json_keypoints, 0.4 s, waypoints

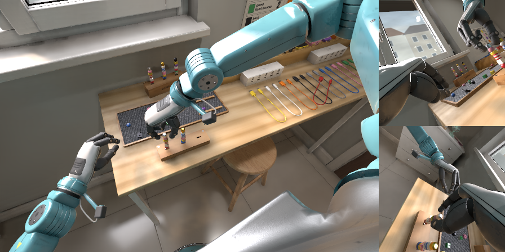R 449 -114 98, 0 -1 -100, 39 92 -1, 13, tips 16 27 125, 15 66 126, 7 43 74. L 519 21 55, 50 -64 -59, -54 30 -79, 2, tips 15 -38 124, 21 -55 125, 4 -56 125. Base. Camera 166 -36 524, 52 -29 -80, -49 -87 0
{"right": {"points": [449.5, -112.5, 218.3, 442.6, -129.2, 98.6, 455.3, -98.9, 98.1], "thumb": [15.8, 26.8, 124.7], "index": [15.3, 65.9, 125.6], "middle": [6.6, 43.3, 74.0]}, "left": {"points": [459.8, 98.3, 125.5, 513.2, 24.8, 46.3, 525.3, 18.1, 63.9], "thumb": [14.8, -38.1, 124.2], "index": [21.0, -55.3, 125.3], "middle": [4.2, -55.6, 125.4]}, "base": [0.0, 0.0, 0.000]}

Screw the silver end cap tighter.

{"right": {"points": [453.5, -113.6, 218.4, 448.0, -130.5, 98.6, 458.1, -99.9, 98.2], "thumb": [15.6, 27.6, 124.8], "index": [15.0, 66.2, 125.9], "middle": [6.6, 43.3, 74.3]}, "left": {"points": [459.8, 98.3, 125.5, 513.2, 24.8, 46.2, 525.3, 18.1, 63.8], "thumb": [14.6, -38.5, 124.3], "index": [21.0, -56.1, 124.8], "middle": [4.3, -55.0, 124.9]}, "base": [0.0, 0.6, 0.000]}
